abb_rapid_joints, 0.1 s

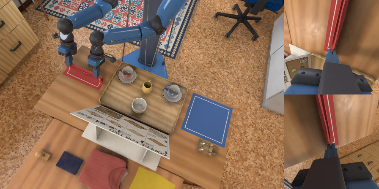R joints 14 -3 105 5 -81 -104, 487 -297 65, 37 0 -93, 93 0 37, 2. L joints -46 18 79 -15 -82 -44, 488 -119 67, 36 0 -93, -93 0 -36, 2. Torso joints 694. Base. Camera 877 273 926, -41 -11 -91, -40 91 7
T_ROB_R: MoveAbsJ [14.1,-3.2,105.2,5.2,-81.1,-103.8], vmax, fine, tool0;
T_ROB_R: g_MoveTo 1.8;
T_ROB_L: MoveAbsJ [-45.7,18.0,78.7,-15.3,-81.7,-44.2], vmax, fine, tool0;
T_ROB_L: g_MoveTo 1.8;
Set_torso [693.8];
Set_base [0.0,0.0,0.0];

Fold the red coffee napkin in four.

T_ROB_R: MoveAbsJ [14.6,-5.6,105.8,5.4,-78.4,-104.5], vmax, fine, tool0;
T_ROB_R: g_MoveTo 0.0;
T_ROB_L: MoveAbsJ [-47.0,16.3,79.2,-16.7,-80.4,-42.5], vmax, fine, tool0;
T_ROB_L: g_MoveTo 0.0;
Set_base [0.1,-0.2,0.0];
